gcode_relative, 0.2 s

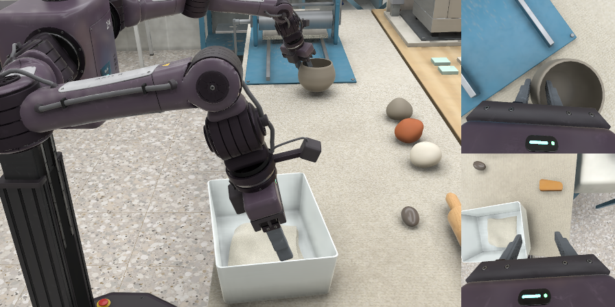R 525 -487 217, 29 17 -94, 13 -98 -14, 68. L 632 654 69, 33 33 -88, 76 -64 5, 30. Camera 516 -1153 721, -8 88 -48, 100 7 -5

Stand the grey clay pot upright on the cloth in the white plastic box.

T2 G91 G1 X-4.8 Y-13.0 Z3.5 A-0.2 B0.0 C-0.5 S0.3
